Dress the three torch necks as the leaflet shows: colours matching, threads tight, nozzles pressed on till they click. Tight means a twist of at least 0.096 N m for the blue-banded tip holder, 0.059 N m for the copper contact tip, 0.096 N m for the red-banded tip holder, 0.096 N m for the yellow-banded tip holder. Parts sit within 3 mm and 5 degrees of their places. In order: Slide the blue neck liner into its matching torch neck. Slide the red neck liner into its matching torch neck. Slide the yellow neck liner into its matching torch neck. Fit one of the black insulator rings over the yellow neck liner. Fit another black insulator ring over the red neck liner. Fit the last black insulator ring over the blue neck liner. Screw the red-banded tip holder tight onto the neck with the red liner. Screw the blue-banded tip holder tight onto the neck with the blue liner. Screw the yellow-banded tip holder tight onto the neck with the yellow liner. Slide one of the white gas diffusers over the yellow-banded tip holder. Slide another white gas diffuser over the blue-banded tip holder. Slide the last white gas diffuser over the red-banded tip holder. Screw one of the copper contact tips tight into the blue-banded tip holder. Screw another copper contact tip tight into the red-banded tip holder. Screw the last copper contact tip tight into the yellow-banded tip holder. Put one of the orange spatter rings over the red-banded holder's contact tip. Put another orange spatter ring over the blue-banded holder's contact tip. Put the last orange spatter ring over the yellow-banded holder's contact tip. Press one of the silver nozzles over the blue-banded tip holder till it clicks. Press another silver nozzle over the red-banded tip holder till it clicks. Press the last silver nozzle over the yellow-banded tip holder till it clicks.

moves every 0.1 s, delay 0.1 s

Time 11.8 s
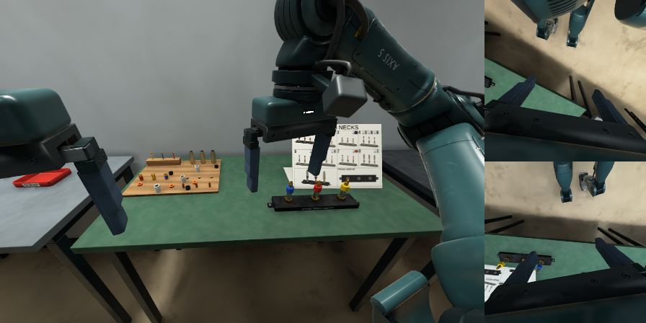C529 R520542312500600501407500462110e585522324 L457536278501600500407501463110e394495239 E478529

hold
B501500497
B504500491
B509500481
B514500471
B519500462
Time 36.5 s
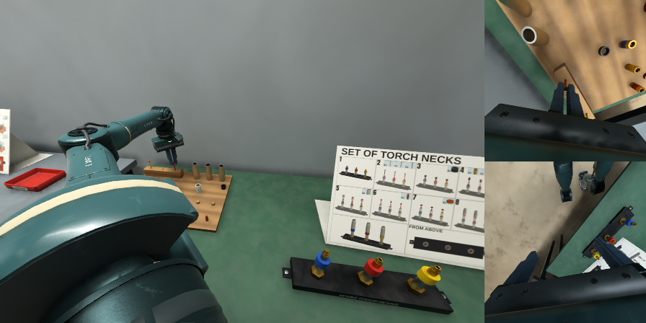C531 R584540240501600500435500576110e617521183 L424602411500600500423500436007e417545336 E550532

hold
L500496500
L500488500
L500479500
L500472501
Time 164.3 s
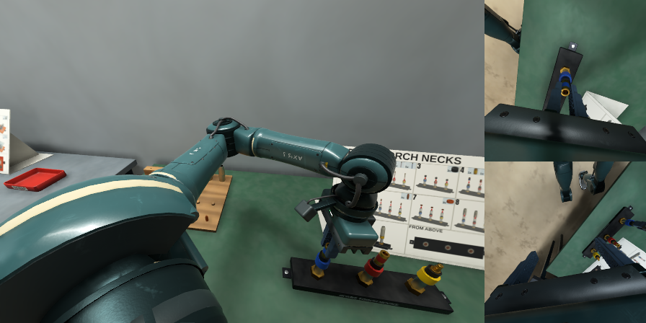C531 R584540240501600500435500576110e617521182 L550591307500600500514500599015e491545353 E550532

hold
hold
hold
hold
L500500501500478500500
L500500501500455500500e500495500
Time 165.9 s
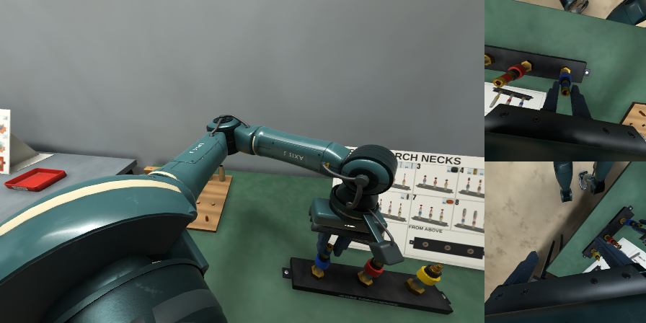C531 R584540240501600500435500576110e617521182 L550591307500600500400500510023e491543353 E550532

L500500500500444499500
L500500500500444500500e500497500
L500500500500444500500
L500500500500444499500
L500500500500444499500e499496500
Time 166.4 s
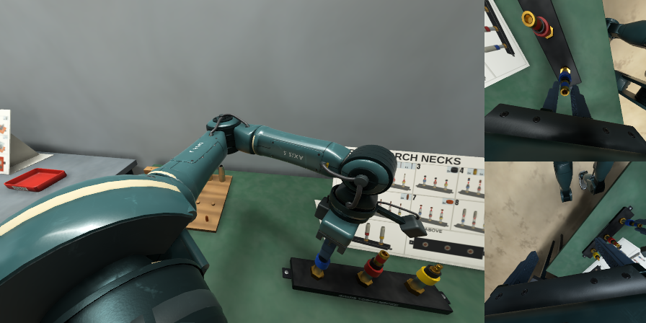C531 R584541240501600500435500576110e617521182 L550591307500600500447500415023e491543353 E550532

L500500500500445500500
L500500500500444500500
L500500500500444500500
L500500500500444499500
L500500500500444499500e499496500
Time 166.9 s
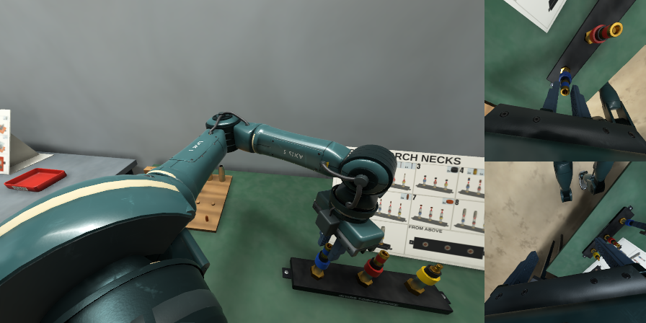C531 R584540240501600500435500576110e617521182 L550591307500600500534500406023e491542353 E550532

L500500500500444500500
L500500500500447500500
L500500500500466500500
hold
L500500500500498500500
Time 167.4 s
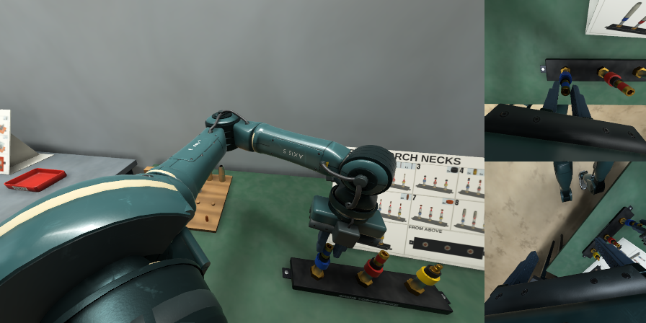C531 R584541240501600500435500576110e617521182 L550591306500600500595500469023e491541353 E550532

L500500500500500500484
hold
hold
L500500500
hold
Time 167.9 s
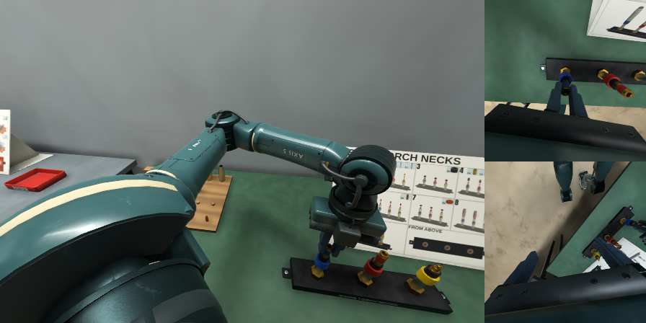C531 R584541240501600500435500576110e617521182 L550591306500600500595500469015e491541353 E550532

hold
L500500500500522500500
L500500500500545500500
L500500500500555500500e498500501
L500500500500555500500
L500500500500556500500
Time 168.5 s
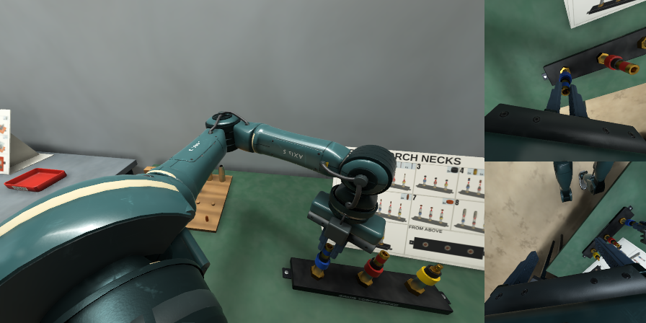C531 R584540240501600500435500576110e617521182 L550591306500600500568500427015e491541353 E550532

L500500500500556500500
L500500500500556501500
L500500500500556501500
L500500499500556500500
L500500499500556500500e500499500
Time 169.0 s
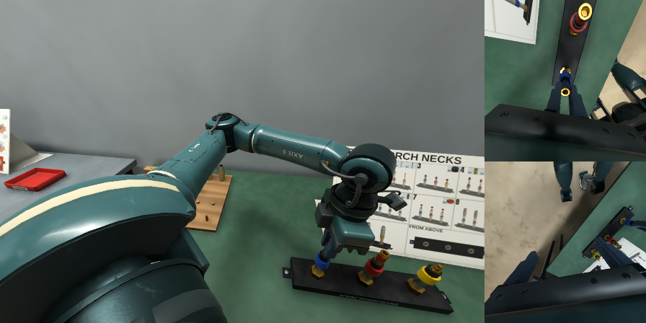C531 R584540240501600500435500576110e617521183 L550591307500600500465500406015e491543353 E550532

L500500499500556500500
L500500499500556500500
L500499499500556500500
L500499499500556500500
L500499499501556500500
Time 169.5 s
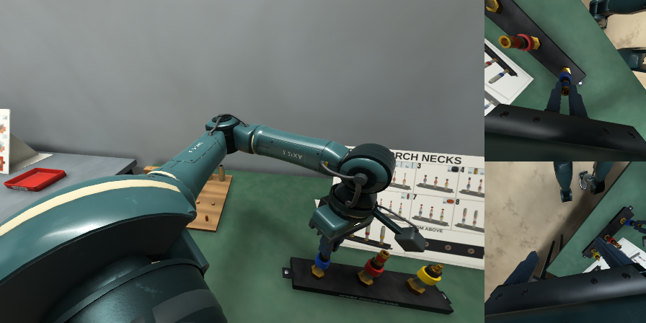C531 R584540240501600500435500576110e617521182 L550591307500600500405500470015e491543353 E550532

L500499499501556500500
L500499499500556501500e501500500
L500499500500557501500
L500499500500557500500
L500500500500557500500
